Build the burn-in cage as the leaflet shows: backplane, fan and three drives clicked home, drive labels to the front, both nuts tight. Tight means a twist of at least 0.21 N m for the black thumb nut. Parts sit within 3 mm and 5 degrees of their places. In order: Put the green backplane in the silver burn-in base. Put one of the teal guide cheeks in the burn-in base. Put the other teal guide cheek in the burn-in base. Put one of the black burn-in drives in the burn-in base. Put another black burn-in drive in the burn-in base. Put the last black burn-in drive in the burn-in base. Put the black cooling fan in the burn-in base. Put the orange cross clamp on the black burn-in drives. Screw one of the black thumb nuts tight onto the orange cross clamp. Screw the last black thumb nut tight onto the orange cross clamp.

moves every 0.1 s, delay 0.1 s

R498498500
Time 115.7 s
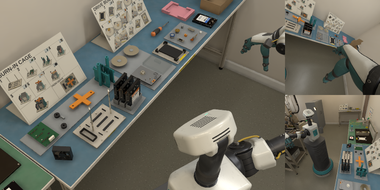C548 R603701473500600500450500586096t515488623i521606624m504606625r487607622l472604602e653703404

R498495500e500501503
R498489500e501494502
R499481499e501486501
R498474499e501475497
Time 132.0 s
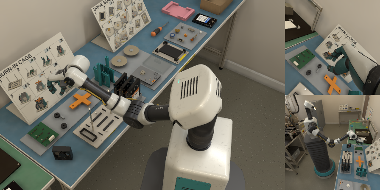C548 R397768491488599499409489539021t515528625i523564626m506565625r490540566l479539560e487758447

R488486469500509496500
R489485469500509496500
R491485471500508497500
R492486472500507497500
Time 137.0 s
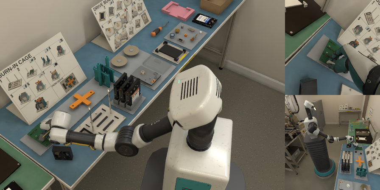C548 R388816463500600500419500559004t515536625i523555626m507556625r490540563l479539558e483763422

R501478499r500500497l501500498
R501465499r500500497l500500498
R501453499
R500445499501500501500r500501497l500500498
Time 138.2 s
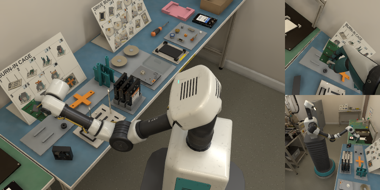C548 R395770470498600501419498559004t515537624i523555626m505556625r490542557l478541552e481760428

R542503537
R544504537
R545504532501500501500
R547504527
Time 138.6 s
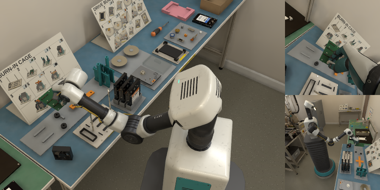C548 R412772485498600501419497559004t515537624i523555626m505556625r490543556l478542551e496767443

R550506521
R552506516
R554506507500500500500
R552506497
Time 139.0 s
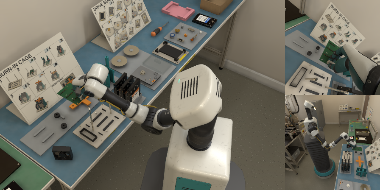C548 R432775494497600502419496559004t515537624i523556626m505556625r490543556l478542551e521771458

R549508485
R545509476500500501500
R538516473
R528525478
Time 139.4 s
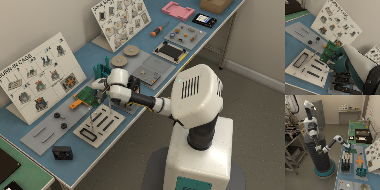C548 R450778489496600503419495559004t515537624i523556626m505556625r490543556l478542551e542769466

R517537485500500500500
R507547492
R502550496
R500544498
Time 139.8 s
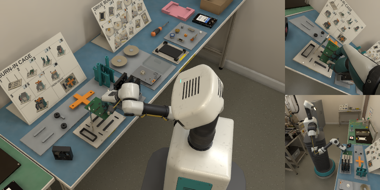C548 R459795482496600503419495559004t515537624i523556626m505556625r490543556l478542551e557775455

R500532499
R499519500501500501500
R499509499
R500503499
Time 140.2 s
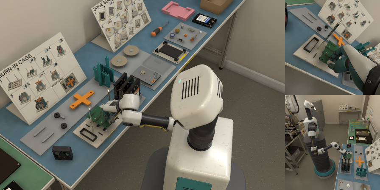C548 R459807482495600503419494559004t515537624i523556626m505556625r490543556l478542551e557778449

hold
R499499499
hold
hold
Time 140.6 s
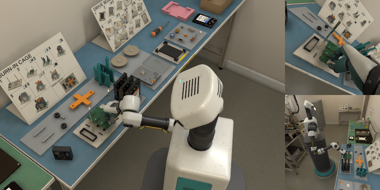C548 R459808482495600503419494559004t515537624i523556626m505556625r490543556l478542551e558778448

hold
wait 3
R498499499
hold
hold
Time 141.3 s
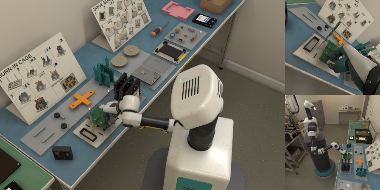C548 R458808482495600503419494559004t515537624i523556626m505556625r490543556l478542551e557778448

hold
R500500500
R500502500
R500505500500500501500
R499507499
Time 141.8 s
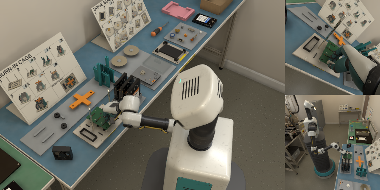C548 R458810483495600503419494559004t515537624i523556626m505556625r490543556l478542551e558778448

R499507499500501502500
R500507499
R500505499t503525490i497485494
R499504499
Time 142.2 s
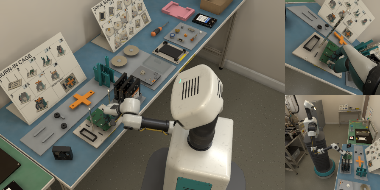C548 R458813483493600503420492560004t515537624i523556626m505556625r490543556l478542551e558779446

R499502499
R499502499
R500502498
hold
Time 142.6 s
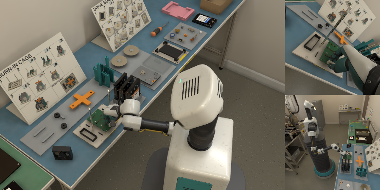C548 R458814483493600503420492560004t515537624i523556626m505556625r490543556l478542551e558779446

R501501499
R500501500
R500502500
R499501500
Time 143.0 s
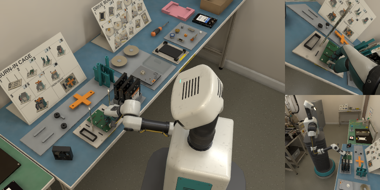C548 R458815483493600503420492560004t514537624i523556626m505556626r490543556l478542551e558779445

hold
R499498499
hold
hold
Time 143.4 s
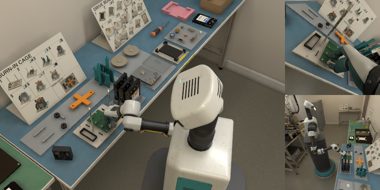C548 R458815483493600503420492560004t514537624i522556626m505556625r490543556l478542551e558779445

R499499499
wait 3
Rt502513496i499492497m500494497
Rt500501500i500499500m500499500
Rt500498500i500502500m500502500
Rt500496500i500504500m500504500
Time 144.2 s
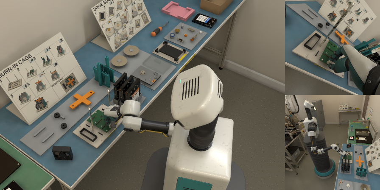C548 R458815483493600503420492560007t514535625i523556627m505557626r490543556l478542551e558779445

Rt500494499i500510499m500508499r500499502l500499501
Rt501494499i500507499m501506500r501497503l501498505
Rt501498500m501503500r500498506l500499503
Ri501500500r500499504l501499505
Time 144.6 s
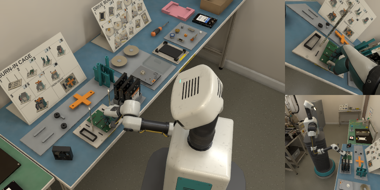C548 R458815483493600503420492560019t514530624i523564626m505563625r490541557l478541553e558779445

Ri501499500r500500503l501499504
Rt500501500r500500502
R499498499r500500502l501499502
R499496499r500500502l500500502
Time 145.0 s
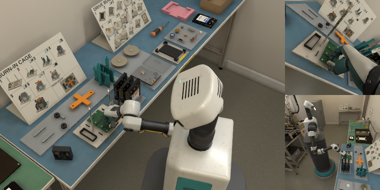C548 R458815483493600503420492560019t515530625i524564625m506564625r490540563l479539558e558779445

R496491501500500499500r500500502
R491486504501499498500r500500502
R481487509502499495500
R469495515504499492500
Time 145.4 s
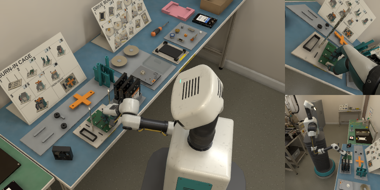C548 R456812484495600504419493559019t515529625i524564625m506564625r490540565l478539560e552780446

R466503516504500491500
R474509511503500493500
R486511506502500496500
R496512501
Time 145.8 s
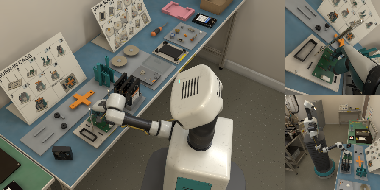C548 R446813490505600508419499559019t515530625i524564625m506564625r490540566l478539560e537781444

R500509500
R502508499
R502510498
R502512499
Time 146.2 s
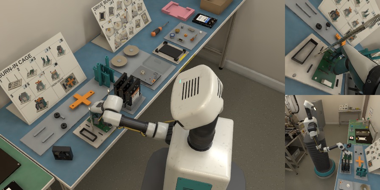C548 R444816490505599509419499558018t515530624i524563625m506564625r490540566l478539560e535782442

R501513499
R502514499
R502514499
Rt501501500
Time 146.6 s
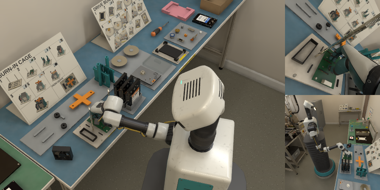C548 R444817490505599509419498558019t514530624i523563625m506564625r490540566l478539560e535782442

hold
Rt501502500i501501501
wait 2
R503509498t501503500i501502501
R503503498
R505494496499500500500t501503500i501502501
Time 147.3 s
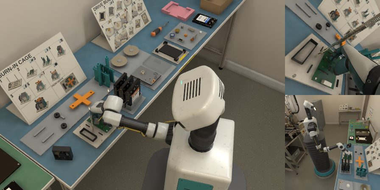C548 R444816491505599509419499558018t515530625i524563625m506564625r490540566l478539560e535782443

R510486494499500501500
R520482489498500505500t500499500
R529486483497501507500i499499499
R531494482496501508500
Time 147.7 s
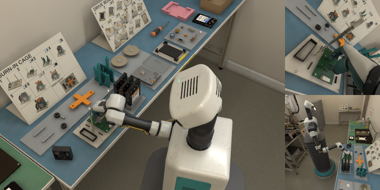C548 R450812488501600507419497559018t516531624i525564626m506564625r490540566l478539560e547781445

R525500485497500507500t499499500
R515506491498500504500
R505509495
R499509498
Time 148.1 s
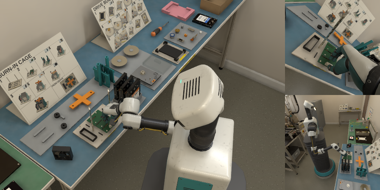C548 R458813483493600503420492559018t515530624i524563625m506564625r490540566l478539560e558779446

R499506499
R499502500
hold
hold
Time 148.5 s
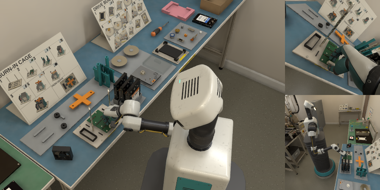C548 R458815483493600503420493560018t515530624i524563625m506564625r490540566l478539560e558779445

hold
Rt500505500i500495500m500495500
hold
Rt500505500i500495500m500495500
Rt500500499i500495500m500495500
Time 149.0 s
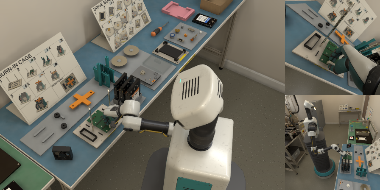C548 R458815483493600503420493559012t515533625i524560625m506560626r490540566l478539560e558779445

Rt500500499i500495500m500495500
Ri500495500m500495500
Rt501504499i499498499m500498499
Rt502514496i498495497m500495496r500501498l501500498
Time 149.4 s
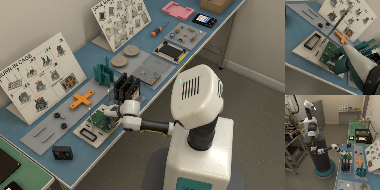C548 R458815483493600503420492559008t515532624i524555626m506555626r490540566l478539560e558779445

Rt503523492i498491495m499491494r500500497
Rt503524491i498489495m499490494l501500497
Rr500500497
Rr500500497l501500497
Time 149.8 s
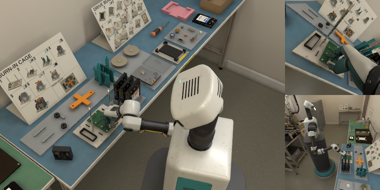C548 R458816483493600503420493559005t515535624i524555625m506555625r490540563l479539558e558779445

Rr500500497
Rr500500497l500500498
Rr500501497l500500498
hold
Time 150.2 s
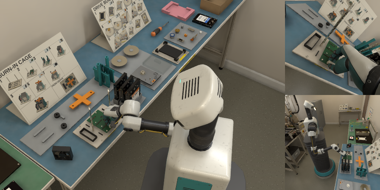C548 R458816483493600503420493559005t515536624i524555625m506555625r490540560l479539555e558779445

Rt502522491l500501498
R500498499r499501498
R500497499
hold
Rm500489495r500502499l500501499
R500496499
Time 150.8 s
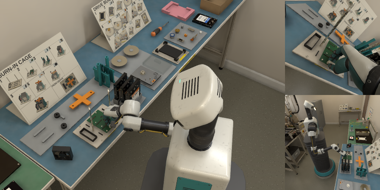C548 R458815483493600503420493560005t515536624i524555625m507556625r490543556l478541551e558779445

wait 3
R499498499t501511496i499494498m499494497
Rt500499500i500499500m500499500
Rt500498500i500502500m500502500
R500499499t500497500i500504500m500504500
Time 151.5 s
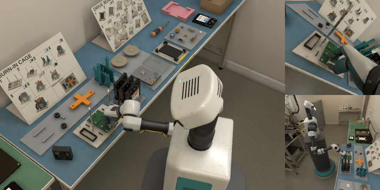C548 R458815483493600503420492559007t515534624i524556625m507556626r490543556l478541551e558779445

Rt500496500i500507500m500508500r500499502l500499501
Rt500496500r500497503l500499504
Rt500499500m500504500r500498506l500499503
Rr500499504l501499505
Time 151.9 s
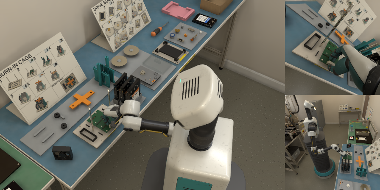C548 R458815483493600503420492559019t515529624i524563625m507564626r490540559l478540554e558779445

R500498499l501499504
R499493499r500500502l501499504
R499485499t500498501i500502500m500501500r500500502
R499471499r500500502
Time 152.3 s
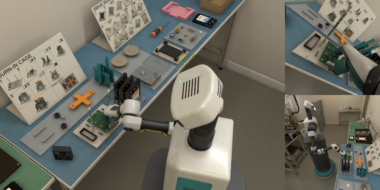C548 R458814483493600503420493559018t515530624i524563625m507564625r490540562l479539558e558779445

R499458499t500499500r500500502l500500501
R495449499r500500502
R491446500r500500502
R485445500
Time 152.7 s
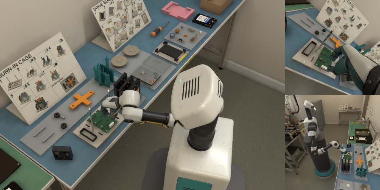C548 R457794483493600503420492560021t515529624i524565625m507565625r490540565l478539560e555774456

R481445501
R481445500
R484446500
R490445499
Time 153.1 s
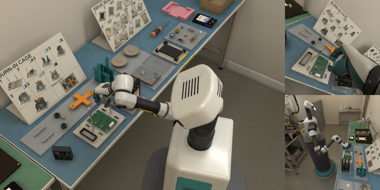C548 R450772484493600503420492560021t515529624i524565625m507565625r490540566l478539560e539771463

R494443498
R500442498
R504443497
R510444497
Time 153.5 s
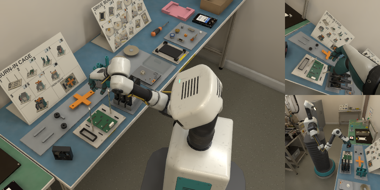C548 R449752484493600503420492560021t515529624i524565625m507565625r490540566l478539560e529765469

R514444497
R517447497
R517452497
R513463497
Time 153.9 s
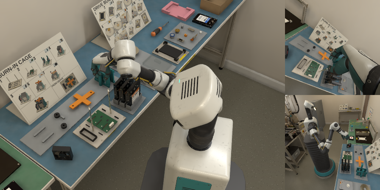C548 R456729483493600504420492560021t515529624i524565625m507565625r490540566l478539560e529742487

R507475497
R501487497
hold
hold
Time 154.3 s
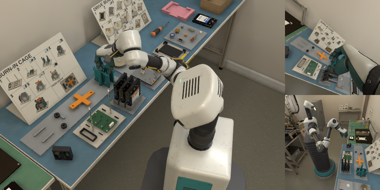C548 R459723483493600503420492560021t515529624i524565625m507565625r490540566l478539560e533734491

hold
hold
hold
hold
B501495502
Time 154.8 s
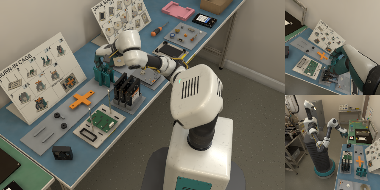C548 R459723483493600503420493560021t515529624i524565625m507565625r490540566l478539560e533734491

B503485506
B505475510
B507467513
B508460515
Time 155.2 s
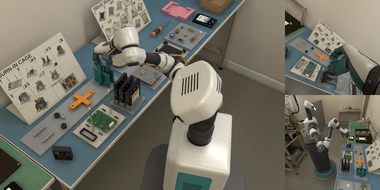C548 R456722490493600503418492557021t515529624i524565625m507565625r490540566l478539560e530733502

B509454517
B510452519
B510452519
B509453518
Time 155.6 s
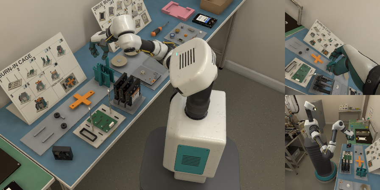C548 R450723508493600502415493553021t515529624i524565625m507565625r490540566l478539560e523734522

B508458516
R499497495 B507464514
B506472511
B504481507
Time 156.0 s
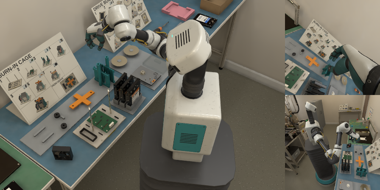C548 R445723521493600502413493549021t515529624i524565625m507565625r490540566l478539560e517734538

B502491503
hold
hold
hold
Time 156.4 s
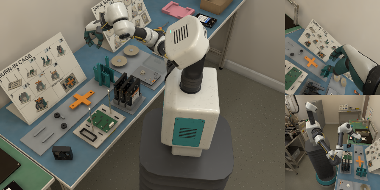C548 R444723522493600502413492548021t515529624i524565625m507565625r490540566l478539560e516734540

hold
hold
hold
hold
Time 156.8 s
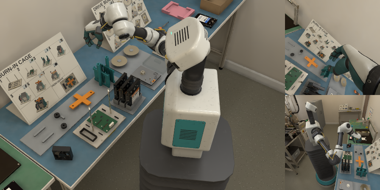C548 R444723523493600502413493549021t515529624i524565625m507565625r490540566l478539560e517733541

hold
R496506496
R493518497
R490533498
